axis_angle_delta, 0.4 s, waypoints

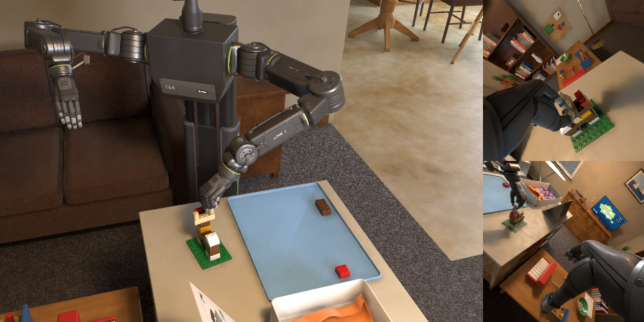R 440 -225 358, 0 0 -100, 79 61 0, 81, tips 13 -10 103, 18 89 104, 3 90 105, -11 90 102, -24 88 86. L 479 194 144, 1 0 -100, -68 73 0, 3, tips 12 -28 105, 15 -50 106, 6 -37 56, -8 -34 51, -17 -32 46. Base. Camera 1500 554 1054, -80 -21 -57, -26 96 1

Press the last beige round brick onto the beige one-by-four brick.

right position: 0.0 0.0 0.0; thumb: 0.0 0.0 0.0; index: 0.0 0.0 0.0; middle: 0.0 0.0 0.0; ring: 0.0 0.0 0.0
left position: -0.3 0.0 0.0; gripper: 0.0; thumb: 0.2 -1.5 -0.5; index: 0.1 1.6 -0.6; middle: 0.0 0.0 0.0; ring: 0.0 0.0 0.0; little: 0.0 0.0 0.0
base: 0.0 0.0 0.0
